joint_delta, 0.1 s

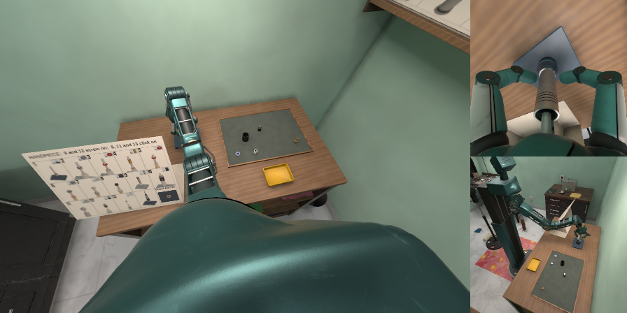R joints 0 46 72 12 -80 164, 668 23 902, 0 0 -100, -95 -32 0, 41, tips 0 -29 136, 24 14 136, -25 14 137. Torso joints 614. Base. Camera 98 -25 1494, 48 -19 -86, -36 -93 0

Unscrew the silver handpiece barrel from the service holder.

R496496504483504524499t500500500i500500500m500500500 B500500500
